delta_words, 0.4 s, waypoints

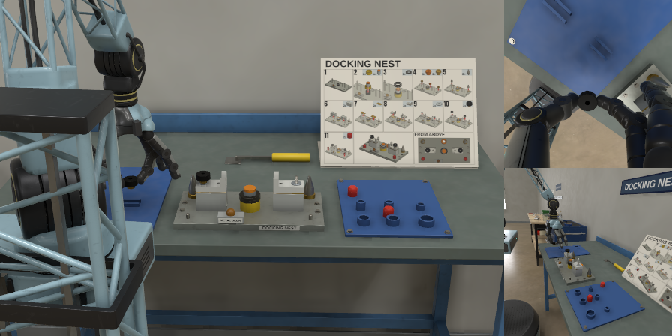R -280 639 1419, 0 100 1, 82 0 57, 27, tips 0 -27 175, 30 95 176, 0 23 177, -30 97 176. Base. Camera 750, 0 40 92, 100 1 0

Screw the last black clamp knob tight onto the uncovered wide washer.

R right 77 up 45 away 9 tipnear 1 ccw 29 close 15t500513496i500499500m500480493r500498501 B500500500
